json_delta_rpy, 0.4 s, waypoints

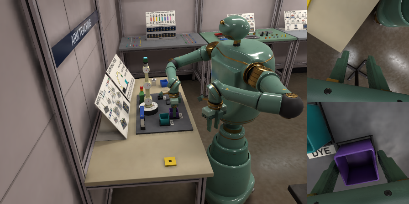R 391 -119 896, 1 1 -100, -20 -98 -1, 70. L 333 305 1049, -1 0 -100, -98 -21 1, 33. Base. Camera 813 1120 1727, -19 -85 -50, -97 25 -5

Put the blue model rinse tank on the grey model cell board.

{"right": {"position": {"x": 0.3, "y": -0.6, "z": 12.1}, "rotation": {"roll": -0.1, "pitch": -0.1, "yaw": 0.1}}, "left": {"position": {"x": -0.1, "y": -0.2, "z": 0.1}}, "base": {"forward": -0.3, "left": -0.2, "turn_left": 0.0}}
